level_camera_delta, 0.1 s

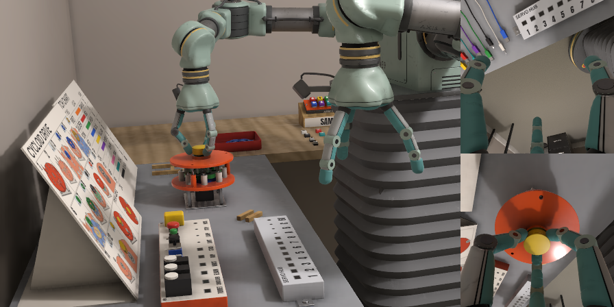R -87 371 1610, 0 100 0, 100 0 6, 32, tips 0 -25 145, 20 11 145, -22 12 146. L 184 286 1078, 0 100 0, -21 0 98, 142, tips 0 82 147, 71 -41 147, -71 -41 147. Base. Camera 494, -1 23 97, 100 6 0

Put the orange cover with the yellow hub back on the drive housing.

R500506499500500500485t500510496i487494493m514491493 L500500500500500500500 B500500500
